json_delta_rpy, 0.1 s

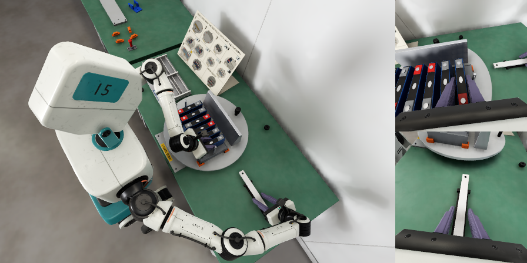R 494 -477 30, 6 57 -82, 99 -10 0, 42. L 436 -141 141, 64 -8 -76, -12 -99 0, 33. Base. Camera 106 -384 1096, 30 31 -90, 81 -59 6

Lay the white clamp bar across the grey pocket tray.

{"right": {"position": {"x": 0.0, "y": -0.2, "z": 0.4}, "grip": 0.00}}
